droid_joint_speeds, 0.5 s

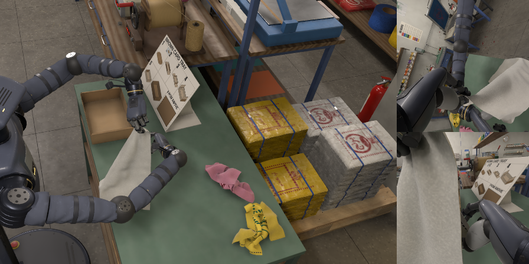R joints 71 10 -68 49 129 -71 -32, 568 79 962, -57 45 -69, 40 88 25, 42, tips 15 19 124, 24 76 126, 6 75 125, -10 41 66, -21 39 59. L joints 98 33 -76 87 124 -70 -69, 532 20 1128, 29 -25 -92, 46 88 -9, 0, tips 13 -38 125, 24 -46 124, 6 -49 126, -10 -43 56, -22 -42 51. Torso joints 659. Base. Camera 226 -1037 2270, 33 62 -72, 93 -36 11

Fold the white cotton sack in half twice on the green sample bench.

[-0.01, 0.07, 0.01, 0.10, 0.00, 0.00, 0.03, 0.74, 0.000, 0.011, 0.000, 0.000, -0.019, 0.000, 0.000, -0.016, 0.000, 0.000, 0.000, 0.000, 0.000, 0.000, 0.000, 0.00, 0.00, 0.00, 0.00, 0.00, 0.00, 0.00, 1.00, 0.000, 0.000, 0.000, 0.000, 0.000, 0.000, 0.000, 0.000, 0.000, 0.000, 0.000, 0.000, 0.000, 0.000, 0.000, 0.000, 0.000, 0.000, 0.000]
